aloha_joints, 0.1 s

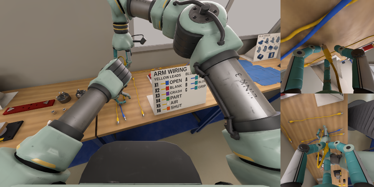R joints 116 -9 -101 47 -102 119 40, 551 78 329, 0 1 -100, -90 44 0, 7, tips 0 -13 144, 10 5 143, -10 5 143. L joints 96 -24 132 85 82 95 -80, 586 110 27, 21 -61 -76, 95 32 0, 42, tips 0 30 146, 23 -14 146, -26 -15 146. Torso joints 393. Base. Head 0 46. Camera 108 1 579, 69 0 -72, 0 -100 0
[1.673, -0.415, 2.311, 1.487, 1.438, 1.659, -1.393, 0.30, 0.000, 0.030, 0.146, 0.023, -0.014, 0.146, -0.026, -0.015, 0.146, 2.028, -0.152, -1.767, 0.812, -1.772, 2.079, 0.699, 0.05, 0.000, -0.013, 0.144, 0.010, 0.005, 0.143, -0.010, 0.005, 0.143, 0.393, 0.000, 0.000, 0.000, 0.001, 0.800]

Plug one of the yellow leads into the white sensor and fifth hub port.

[1.695, -0.426, 2.304, 1.496, 1.410, 1.624, -1.387, 0.32, 0.000, 0.030, 0.146, 0.028, -0.016, 0.147, -0.025, -0.015, 0.146, 2.030, -0.154, -1.768, 0.806, -1.771, 2.083, 0.693, 0.16, 0.000, 0.011, 0.128, -0.019, -0.012, 0.116, 0.018, -0.014, 0.118, 0.391, 0.000, 0.000, 0.000, 0.002, 0.800]
